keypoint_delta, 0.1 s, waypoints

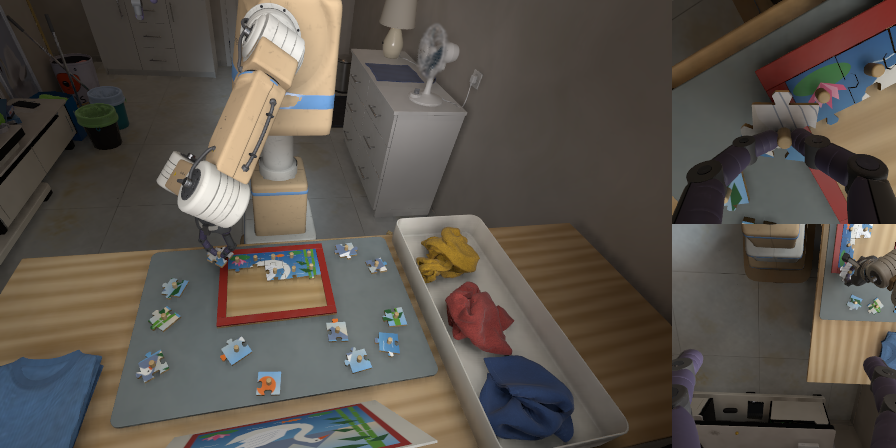R -390 189 858, 0 100 0, 19 0 -98, 126, tips 0 -74 146, 0 74 147. L -253 728 638, 0 100 0, 97 0 -24, 7, tips 0 12 146, 0 -11 146. Base. Camera 805, 7 68 73, 100 -10 0

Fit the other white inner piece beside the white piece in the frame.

R500500500500500500500500500 L515500495492500499508500501t500493497i500510496 B500500500
